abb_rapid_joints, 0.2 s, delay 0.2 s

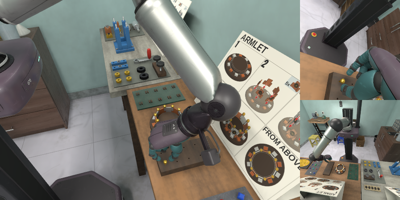R joints 2 77 -38 74 -143 -82 -31, 443 -181 49, 3 10 -99, -95 31 1, 10, tips 15 29 125, 15 65 125, 7 43 74, -10 40 66, -21 39 59. Torso joints 808. Base. Camera 357 -486 525, 15 75 -64, 97 -24 -7
MoveAbsJ [1.9,77.3,-37.9,73.7,-143.1,-81.7,-31.5], vmax, fine, tool0;
g_MoveTo 10.1;
Set_thumb [14.8,28.9,124.6];
Set_index [15.4,64.7,125.5];
Set_middle [6.6,43.3,73.7];
Set_ring [-9.5,40.1,65.6];
Set_little [-21.3,39.2,59.4];
Set_torso [808.1];
Set_base [0.0,0.0,0.0];

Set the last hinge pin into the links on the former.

MoveAbsJ [2.2,79.1,-37.5,72.5,-142.5,-80.8,-31.2], vmax, fine, tool0;
g_MoveTo 10.2;
Set_thumb [15.1,29.1,123.8];
Set_index [15.4,64.6,125.4];
Set_middle [6.6,43.4,73.6];
Set_ring [-9.5,40.0,65.5];
Set_little [-20.9,39.3,58.7];
